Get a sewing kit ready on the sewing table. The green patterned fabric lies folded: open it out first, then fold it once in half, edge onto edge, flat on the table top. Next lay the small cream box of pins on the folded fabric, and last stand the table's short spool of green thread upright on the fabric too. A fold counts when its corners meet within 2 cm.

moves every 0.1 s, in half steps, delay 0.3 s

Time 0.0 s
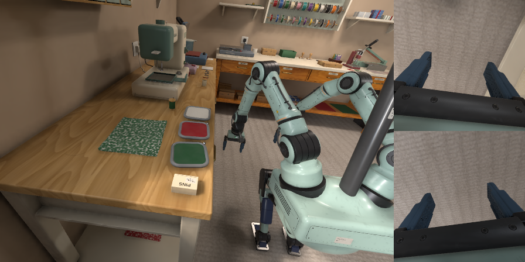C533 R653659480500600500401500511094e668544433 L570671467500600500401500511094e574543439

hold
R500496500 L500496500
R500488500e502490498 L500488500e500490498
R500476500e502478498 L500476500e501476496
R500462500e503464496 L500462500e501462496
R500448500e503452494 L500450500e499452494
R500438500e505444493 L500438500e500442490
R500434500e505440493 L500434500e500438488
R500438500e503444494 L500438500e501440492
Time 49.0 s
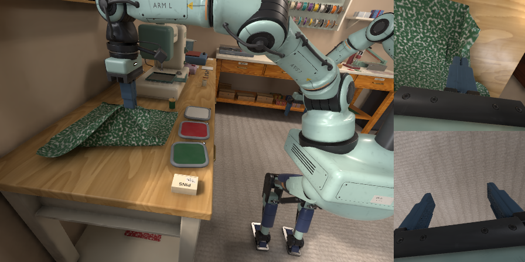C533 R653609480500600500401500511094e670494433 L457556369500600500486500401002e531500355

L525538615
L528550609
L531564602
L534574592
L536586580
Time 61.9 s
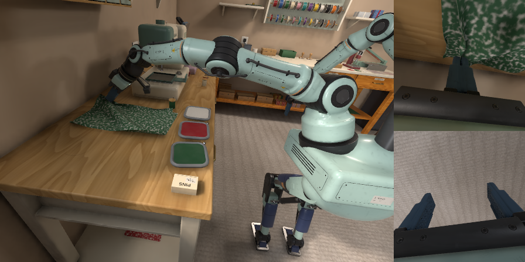C533 R653609480500600500401500511094e670494433 L416579423437577508487500401002e520523385

hold
hold
hold
hold
L501474504
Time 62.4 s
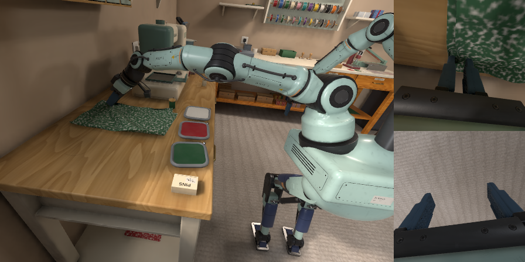C533 R653609480500600500401500511094e670494433 L416584426437577509486500401018e519527387

L505450507500500500503
L519434505499500494500
L541440498498500488507
L571460489498498475500
L596478482497498467507
L615492477496498459500
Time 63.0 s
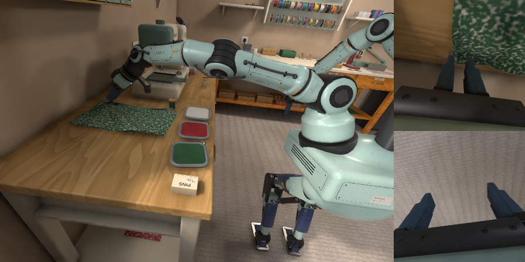C533 R653609480500600500401500511094e670494433 L418577427438578509486500401028e520521386

L621494476495498457507
L623496474495498455500e525438467
L625494475495498455508
L625494475495498455500
L625494475495498455507
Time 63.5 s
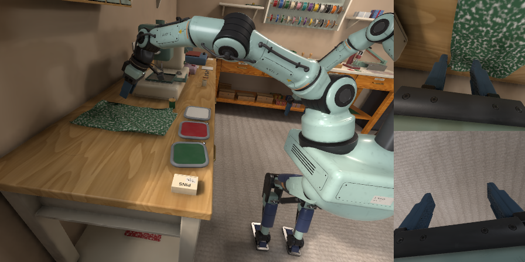C533 R653609480500600500401500511094e670494433 L436572423456590506487500401042e524508379

L623494474495498455500
L617492475494498459500
L583492484496498471500
L546496493498500484500
hold
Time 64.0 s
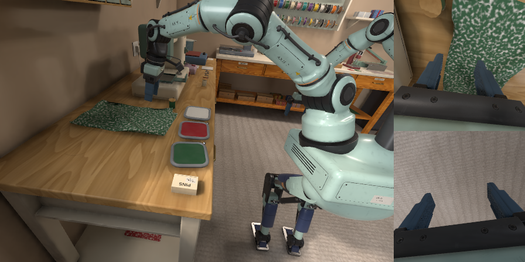C533 R653609480500600500401500511094e670494433 L465571417490599502489500401057e530495372

hold
hold
L501504496500484500497
L503508494500468500494
L503512492500456500500
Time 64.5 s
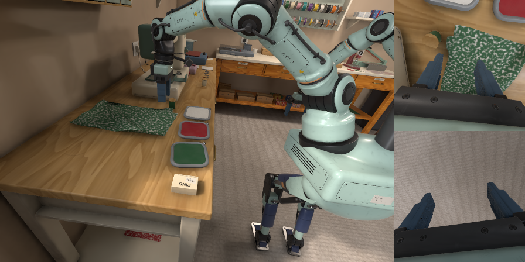C533 R653609480500600500401500511094e670494433 L473570416499600500489500401057e531494371

L505512493500452498497
L505512493498452498500
L505512493498454498497
L505510493500454500500
L503510492500454500497
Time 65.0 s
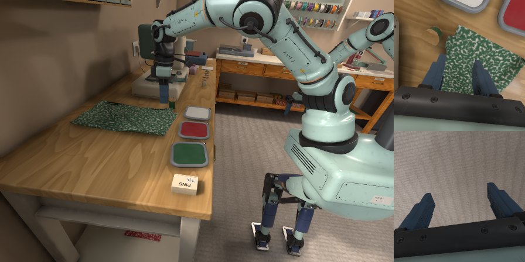C533 R653609480500600500401500511094e670494433 L474572415500600500510500401048e531493371

L505510493500452500500
L505512493500454500500
L505512493500454500500
L505512493500454500495
L503510492500454500500
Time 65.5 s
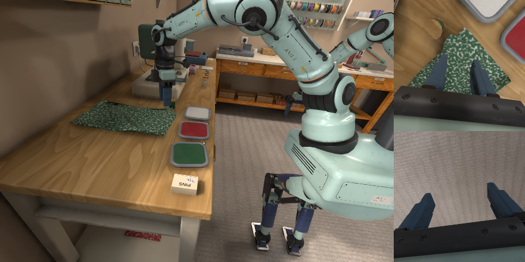C533 R653609480500600500401500511094e670494433 L474574413500600500544500410042e532492372

L505512495500454498497
L505512493500454498500
L505512493498454498497
L505510493498452500500
L503510494500452500497
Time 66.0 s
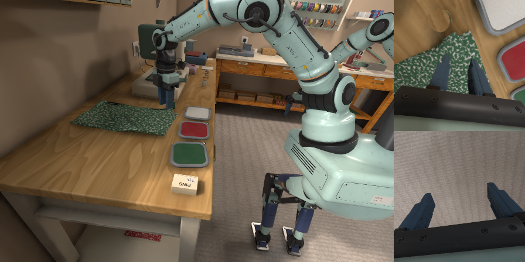C533 R653609480500600500401500511094e670494433 L476577412501600500574500433034e533490373

L503510494500454500500
L505512495500454500497
L505512495500454500500
L505514495500454500500
L503518494500464500500
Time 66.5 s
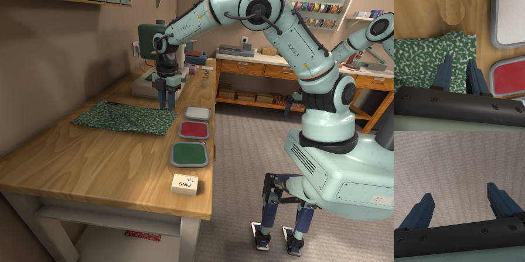C533 R653609480500600500401500511094e670494433 L476579410501600500591499459028e534490374

L503526494500476500500
L503532496
L502536498
L500526500
hold
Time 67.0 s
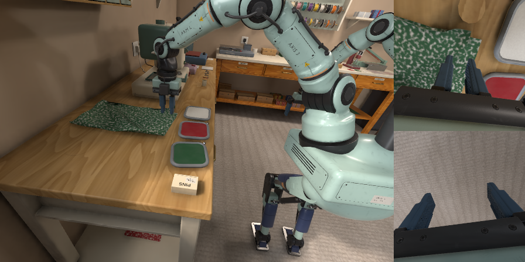C533 R653609480500600500401500511094e670494433 L477582409501600500599499488025e534489375

hold
hold
hold
hold
L500502500
L500504500
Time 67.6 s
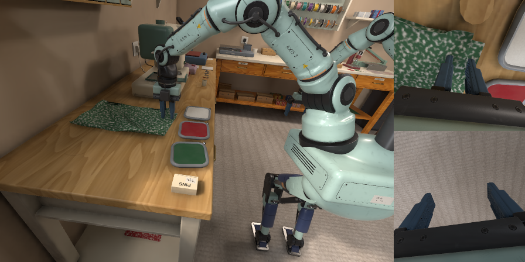C533 R653609480500600500401500511094e670494433 L478587409501600500599499489025e533491375

L500504500500500500494
L498504500
L496504501498500498494
L494504501
L492504501500500498497
L492504501
L494504499500500500497
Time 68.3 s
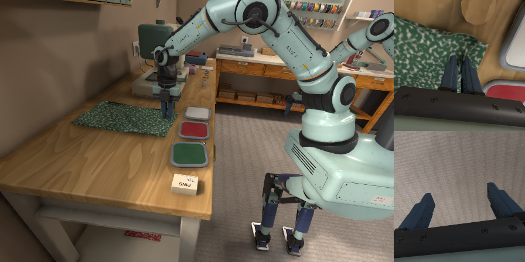C533 R653609480500600500401500511094e670494433 L477587409502600500599498489013e532492375

L492504501
L492502501500500500495
L492502501
L492502501
hold
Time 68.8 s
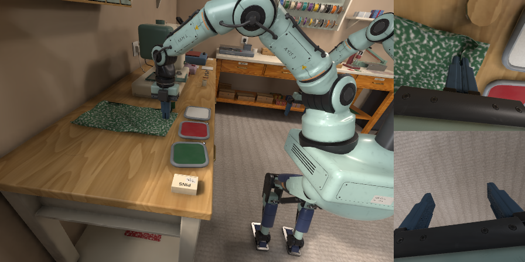C533 R653609480500600500401500511094e670494433 L476587409502600500599498489002e531493375

hold
hold
L500504500
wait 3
L503492496
L507482495
L512474490500502500500
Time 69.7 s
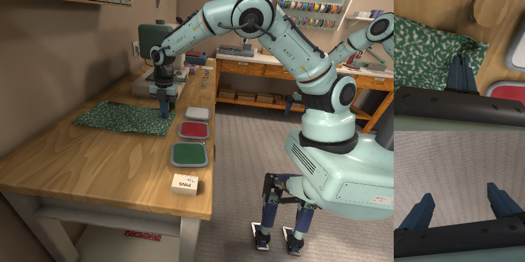C533 R653609480500600500401500511094e670494433 L474587409502600500599498489002e531494375

L518476487500506500500
L523490483500510500500
L523502483500512500500
L516514488
L507520495
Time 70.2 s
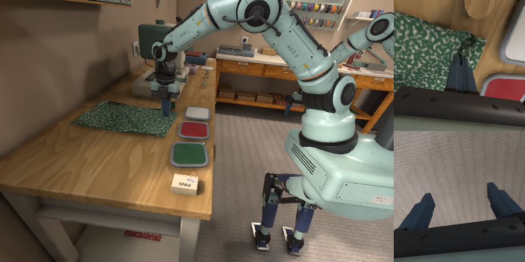C533 R653609480500600500401500511094e670494433 L477584407502600500599498488002e533491374

L500516498500502500500
L500510500
hold
hold
hold
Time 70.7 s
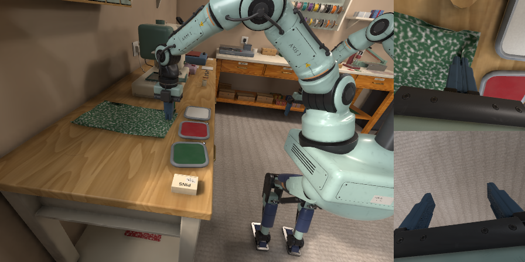C533 R653609480500600500401500511094e670494433 L479586406502600500599498483002e534490373

hold
L500500500500500500526
hold
hold
hold
hold
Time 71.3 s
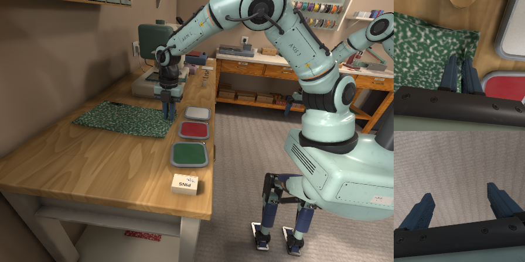C533 R653609480500600500401500511094e670494433 L479587406502600500598498483027e534490373

hold
L510496502
L522492501
L532492503
L534496503
L528504504
L520508503
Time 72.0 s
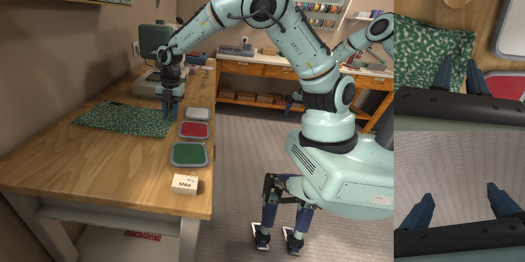C533 R653609480500600500401500511094e670494433 L481586406502600500598498483028e535488373

L510512502
L506512501
hold
L500502500
L496482499
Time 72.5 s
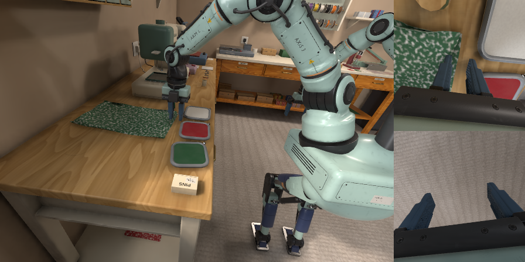C533 R653609480500600500401500511094e670494433 L486587406501600500598499483028e537485374

L492460497
L488438496
L491434495
L494452497
hold
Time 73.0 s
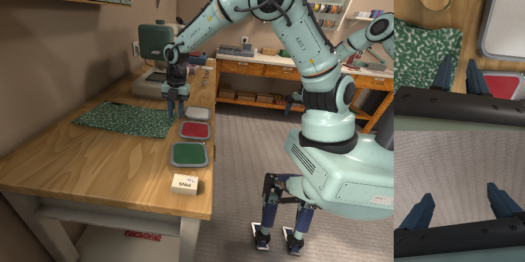C533 R653609480500600500401500511094e670494433 L485582406501600500598499483028e539483374

hold
hold
L502498472500516500505
L507494442500530500509
L511492417500542500500
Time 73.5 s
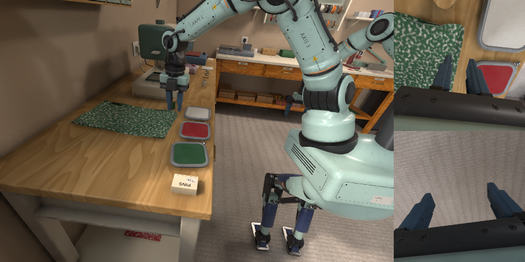C533 R653609480500600500401500511094e670494433 L484576406502600500598499483028e541481374

L513492413500546500504
L513492415500546500500
L513492415500546500504
L513492415500546500500
L513492413500546500505
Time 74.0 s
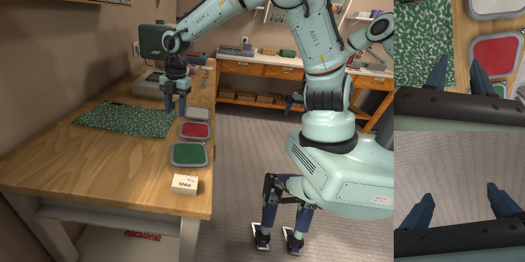C533 R653609480500600500401500511094e670494433 L486575393501600500591499460041e544479368

L513492415500546500500
L513492415500546500504
L513492415500546500500
L513492415500546500504
L513492415500544500500
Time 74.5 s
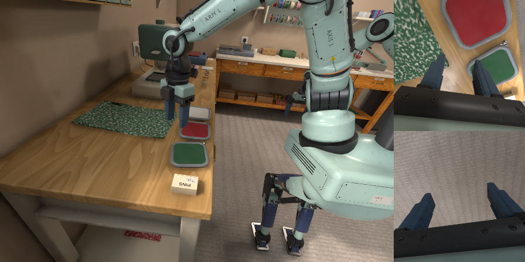C533 R653609480500600500401500511094e670494433 L489573373501600500570499429054e551476355

L513492415500544500505
L513492413500544500500
L513492415500546500504
L511492415500546500500
L511492415500546500504
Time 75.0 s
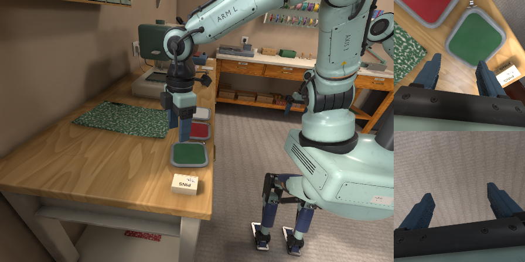C533 R653609480500600500401500511094e670494433 L492571356501600500546500411063e556477345

L511492415500546500500
L513492413500546500504
L513492415500546502500
L512492419500542502500
L509496443498530500500
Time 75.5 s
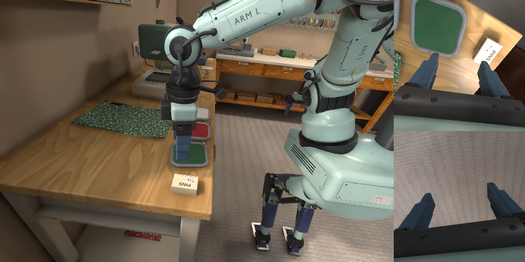C533 R653609480500600500401500511094e670494433 L494569336500600500510500400075e563481331

L505498470
hold
L500500500500500500500
hold
L500506500500500500491
